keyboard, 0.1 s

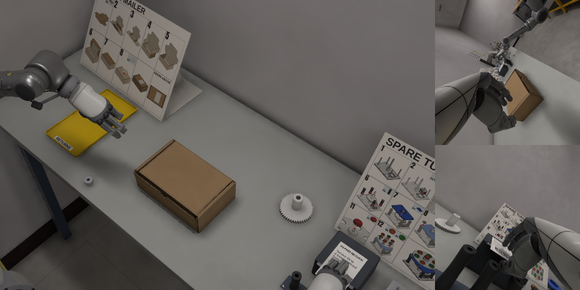R 268 1120 537, 45 72 52, 48 -69 54, 30, tips 15 27 134, 26 73 135, 7 73 135, -11 43 72. L -283 1022 922, 39 90 19, -72 17 67, 30, tips 15 -27 134, 25 -74 135, 6 -73 135, -11 -43 71. Base. Camera 1202, 0 76 65, 100 0 0

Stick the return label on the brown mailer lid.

R> x5 thumb 1 2 0 index 0 -2 0 middle 0 -2 0
